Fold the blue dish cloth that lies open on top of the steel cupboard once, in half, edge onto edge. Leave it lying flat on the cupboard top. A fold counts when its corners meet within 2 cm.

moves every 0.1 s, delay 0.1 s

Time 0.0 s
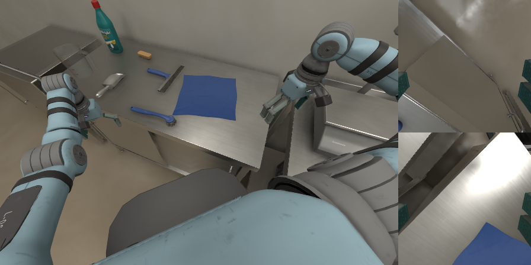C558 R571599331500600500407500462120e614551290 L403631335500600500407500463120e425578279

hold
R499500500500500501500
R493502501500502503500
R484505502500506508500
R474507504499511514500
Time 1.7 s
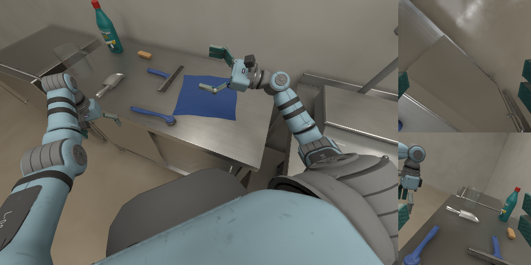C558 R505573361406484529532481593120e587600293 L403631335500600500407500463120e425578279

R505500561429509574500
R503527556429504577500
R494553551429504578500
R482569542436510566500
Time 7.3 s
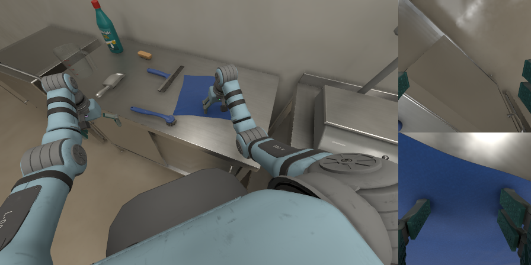C558 R521638370492597523402496480080e544604304 L403631335500600500407500463120e425577279

R523501481
R528502475500501500500
R530502468499502500500
R530502462499502499500
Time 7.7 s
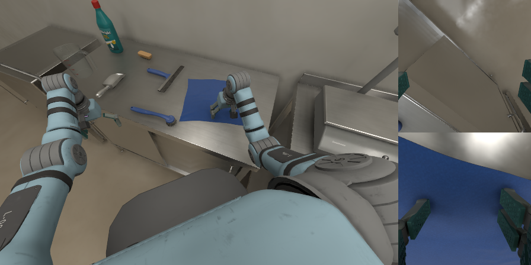C558 R530638362491597524402496482080e553609299 L403631335500600500407500463120e425577279

R524502462499502499500
R519502464
R513502470
R509502478498501500500
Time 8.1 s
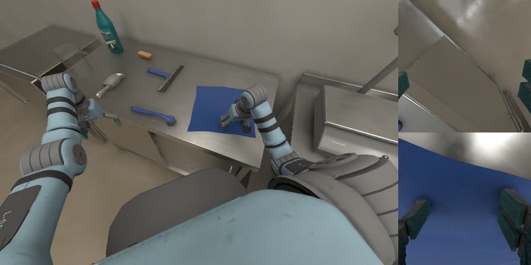C558 R539638346492597525401496484080e570612289 L403631335500600500407500463120e425577280

R505502488
hold
hold
hold
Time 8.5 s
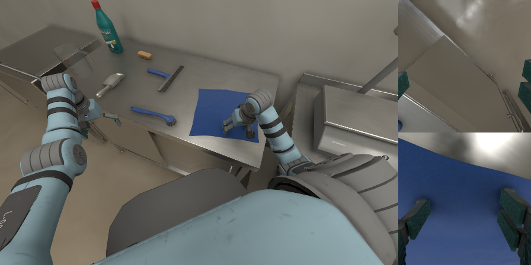C558 R541638342493597524401496485080e575612285 L403631335500600500407500463120e425577279

R496491502501500504500
R491480506502501508500
R482477513502504510500
R473481521501506511500
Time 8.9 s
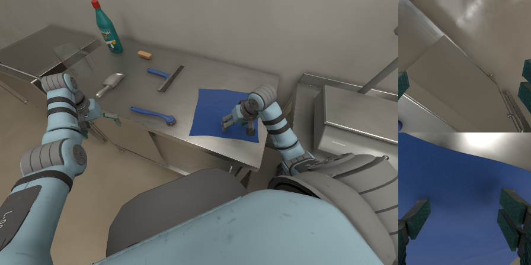C558 R537632345484595526402487488080e576609289 L403631335500600500407500463120e425577279

R463483528500507511500
R457486532499507509500
R454490535498507506500
R456493534497507503500
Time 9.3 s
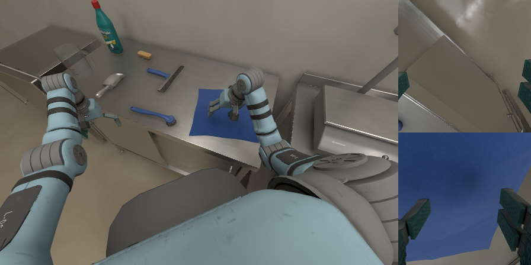C558 R522626356475593526403475497080e561609297 L403631335500600500407500463120e425578279

R459496531496508500500
R463498528494508498500
R469502523493508496500
R477505518494508495500
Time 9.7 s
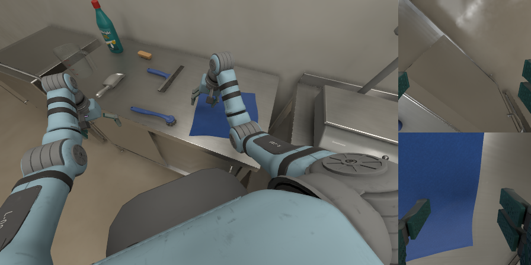C558 R503626371480597517403478513080e534597310 L403631335500600500407500463120e425578279

R487504510497505496500
hold
hold
hold
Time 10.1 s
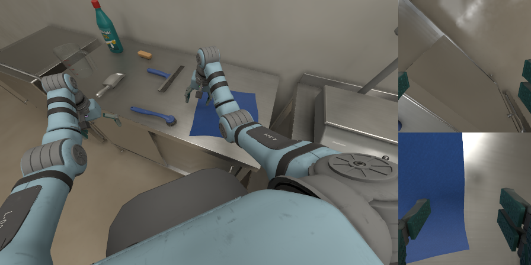C558 R500627373485598515403482518080e529592312 L403631335500600500407500463120e425578279

hold
hold
R499506498496499496460
R499512497492498492460
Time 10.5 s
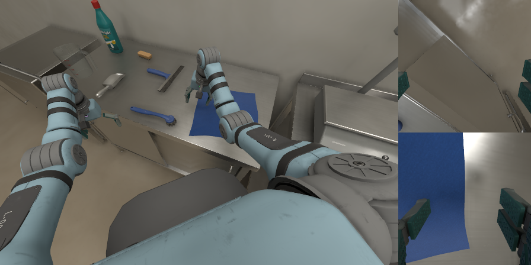C558 R500628373487598513403484517080e528591313 L403631335500600500407500463120e425577279

R499513497491497490460
R500513496491497490460
R500514497495499493474
R500515499
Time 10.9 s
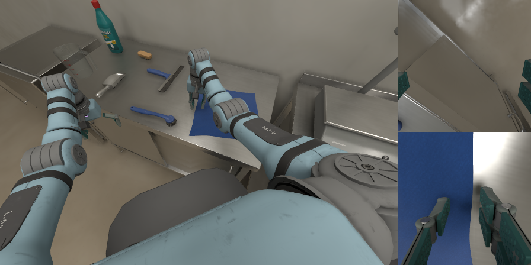C558 R500635372500600500401500515030e523582316 L403631335500600500407500463120e425578279

R500512500500500500500
R501507500
hold
hold
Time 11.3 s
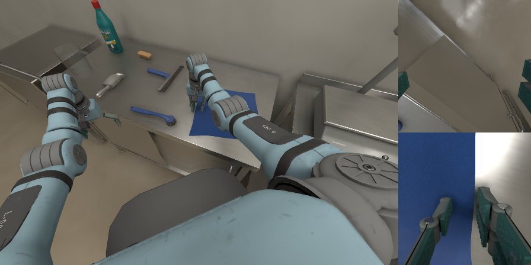C558 R500638372500600500401500515029e523582317 L403631335500600500407500463120e425578280

R500503500
hold
hold
R501502500500500500470
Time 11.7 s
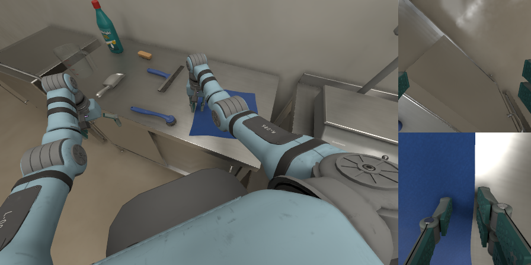C558 R500638372500600500401500515030e523582317 L403631335500600500407500463120e425578280

hold
R500502500
hold
hold
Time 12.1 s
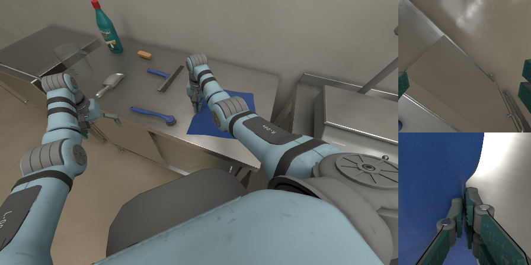C558 R500638372500600500401500515002e523583316 L403631335500600500407500463120e425577279

hold
hold
hold
R504487500503500507500
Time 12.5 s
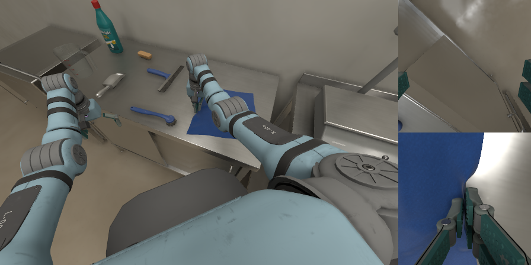C558 R500638372500600500401500515002e523583316 L403631335500600500407500463120e425577279

R509473499507500514500
R516469496507500517500
R522470495506500516500
R527473495506499515500
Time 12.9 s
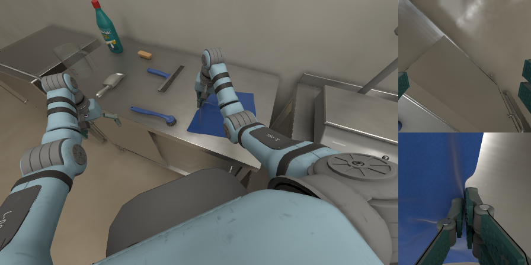C558 R506625371478597512404476514002e537595312 L403631335500600500407500463120e425577279

R531476495505499513500
R535479494502499509500
R539482493501499506500
R541487494499499503500
